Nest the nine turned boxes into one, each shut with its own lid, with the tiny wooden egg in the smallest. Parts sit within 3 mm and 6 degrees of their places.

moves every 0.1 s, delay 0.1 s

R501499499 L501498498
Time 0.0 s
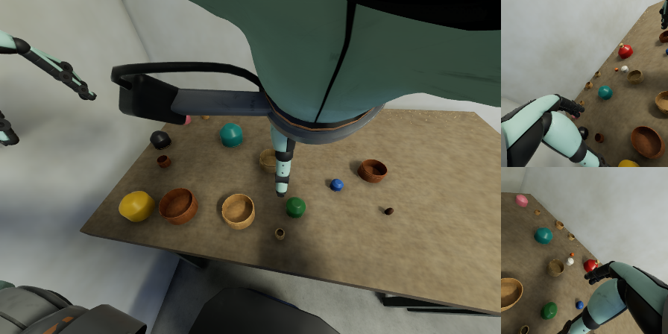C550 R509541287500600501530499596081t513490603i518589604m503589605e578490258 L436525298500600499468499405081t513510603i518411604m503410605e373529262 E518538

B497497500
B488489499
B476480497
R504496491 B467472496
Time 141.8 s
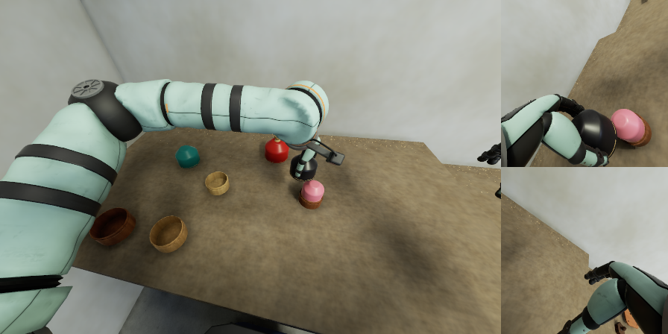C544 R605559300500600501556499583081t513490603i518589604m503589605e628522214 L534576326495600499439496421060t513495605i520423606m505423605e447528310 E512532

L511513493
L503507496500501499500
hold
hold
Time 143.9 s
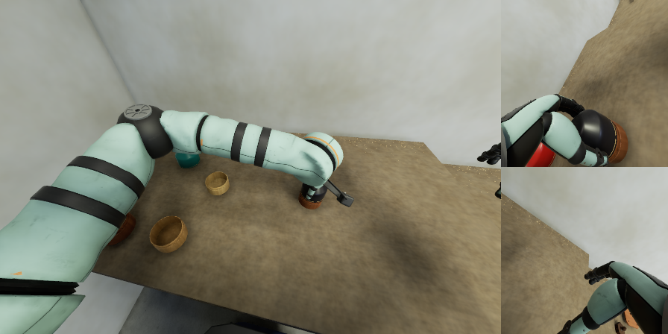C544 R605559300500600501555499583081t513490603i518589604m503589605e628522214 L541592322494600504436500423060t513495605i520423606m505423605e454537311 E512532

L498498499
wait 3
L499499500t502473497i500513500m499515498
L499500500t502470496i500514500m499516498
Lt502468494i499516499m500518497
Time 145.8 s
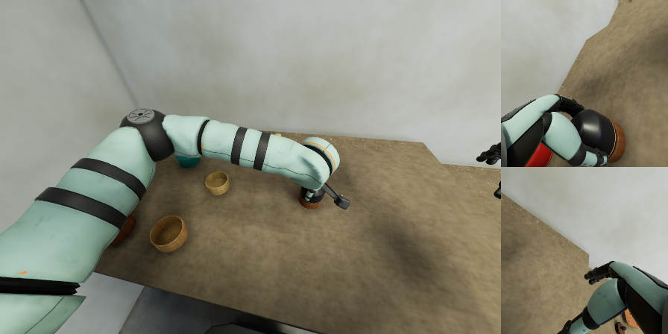C544 R605559301500600501555499583081t513490603i518589604m503589605e628522214 L541595323495600505436500423059t513495605i520424605m505424605e454539312 E512532

L498485498t501475497i499511500m500513498
L498482498t501476498
L499484499t500477498m500512499
L500490499i499510501
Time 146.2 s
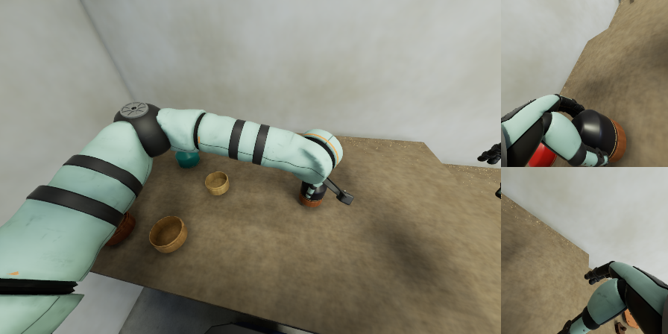C544 R605559300500600501555499583081t513490603i518589604m503589605e628522213 L541590322495600504436500423059t514496605i520424605m505424605e454536311 E512532

Lt500477498
Lt501478498
hold
hold
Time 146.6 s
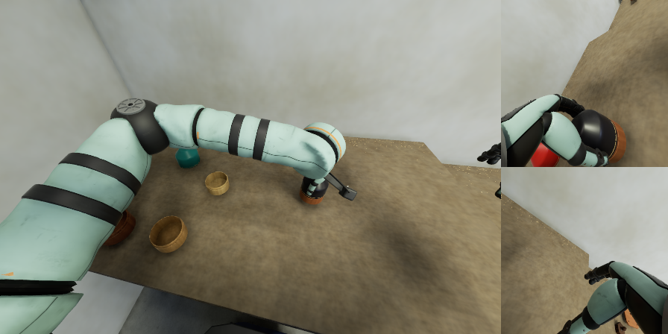C544 R605559300500600501555499583081t513490603i518589604m503589605e628522214 L541588322494600504436500423060t513496605i520424606m505424605e454535311 E512532

L491497500500499500500
L482497503500498500500
L473497505500497500500
L465495506500497500500
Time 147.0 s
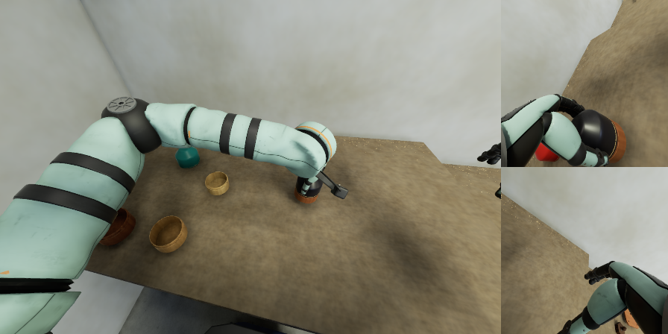C544 R605559300500600501555499583081t513490603i518589604m503589605e628522214 L536588323494600504438500422060t513496605i520424606m505424605e450534311 E512532

L459493509500496500500
L455491510500495500500
L453488510500495500500
L453487510500495500500
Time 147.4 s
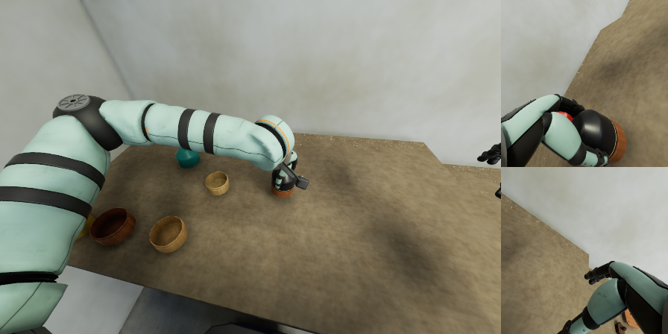C544 R605559300500600501555499583081t513490603i518589604m503589605e628522213 L518585328495600504443501418060t513496605i520424606m505424605e434532311 E512532

L453488510500495501500t500479499
L453488510499495501500
L453488510499495500500
L453490509500495500500
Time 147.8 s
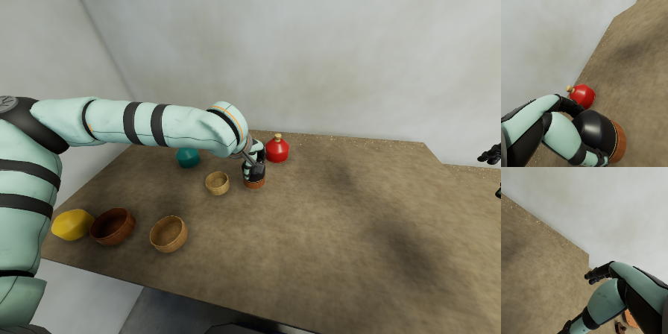C544 R606559300500600501555499583081t513490603i518589604m503589605e628522213 L497580333495600504449500414060t513496605i520424606m505424605e415530305 E512532

L453493510500495501500e463496478
L454495510500496501500e466497476
L460500508500496500500
L468507506500496500500
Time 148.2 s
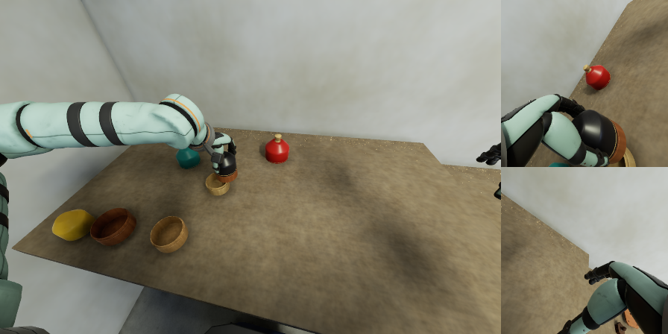C544 R606559300500600501555499583081t513490603i518589604m503589605e628521214 L477579337494600504455501411060t513496605i520424606m505424605e398528295 E512532

L480510504
L490511501
L496506499
hold
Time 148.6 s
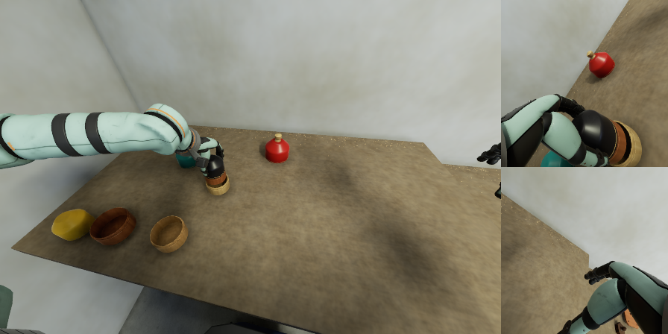C544 R606559300500600501555499583081t513490603i518589604m503589605e629522214 L470583339494600503457501410060t513496605i520425606m505424605e392530290 E512532

hold
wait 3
L501498499
hold
hold
